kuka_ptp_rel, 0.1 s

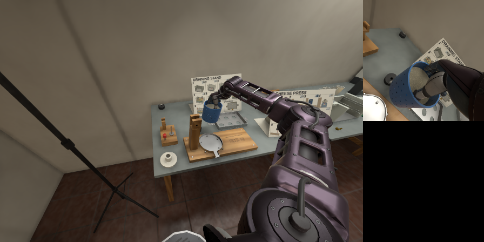R joints 79 77 -78 80 -106 55 -163, 528 -492 228, 0 -5 -100, 98 -20 1, 70, tips 18 8 107, 18 92 103, 2 89 107, -12 87 103, -15 27 58. Torso joints 759. Base. Head -30 42. Camera 124 -47 636, 64 -37 -67, -50 -87 0

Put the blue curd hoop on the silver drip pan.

PTP_REL {A1 -1.38, A2 2.52, A3 -0.48, A4 4.07, A5 -1.06, A6 -1.47, A7 1.97}
GRIP(80.6)
